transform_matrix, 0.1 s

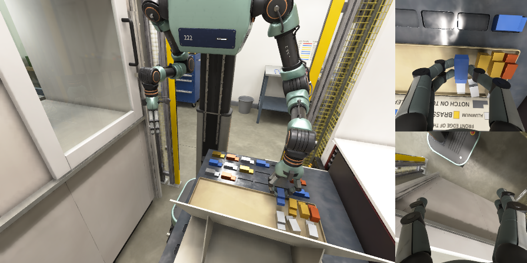R 206 -222 193, 0 0 -100, 85 52 0, 126, tips 0 -75 146, 12 74 147, -12 74 147. L 333 381 79, 0 0 -100, -3 100 0, 20, tips 0 19 145, 12 -18 146, -12 -17 147. Base. Camera 888 231 620, -82 -27 -51, -33 94 2
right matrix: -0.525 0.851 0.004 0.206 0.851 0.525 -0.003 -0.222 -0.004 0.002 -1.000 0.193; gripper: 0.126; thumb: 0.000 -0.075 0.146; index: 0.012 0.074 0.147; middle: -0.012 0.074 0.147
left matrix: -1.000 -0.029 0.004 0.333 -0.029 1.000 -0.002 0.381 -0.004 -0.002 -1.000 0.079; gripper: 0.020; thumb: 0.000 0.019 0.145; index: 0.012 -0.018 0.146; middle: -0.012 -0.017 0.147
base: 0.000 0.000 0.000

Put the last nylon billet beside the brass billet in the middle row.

right matrix: -0.525 0.851 0.005 0.206 0.851 0.525 -0.003 -0.222 -0.005 0.003 -1.000 0.193
left matrix: -0.970 -0.244 0.004 0.312 -0.244 0.970 -0.002 0.372 -0.003 -0.003 -1.000 0.082; gripper: 0.005; thumb: 0.000 -0.001 0.137; index: 0.012 -0.002 0.140; middle: -0.012 -0.001 0.140
